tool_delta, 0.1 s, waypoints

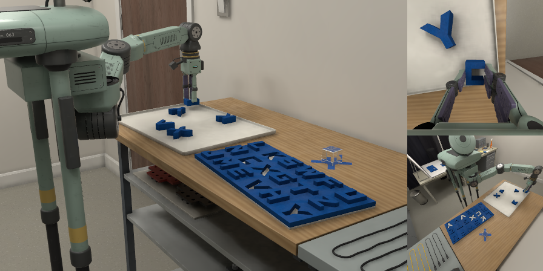R -56 465 1982, 0 100 0, -40 0 92, 38. Base. Camera 517, -1 30 95, 100 2 0

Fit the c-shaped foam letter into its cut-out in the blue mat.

R500500485501500499499 B500500500
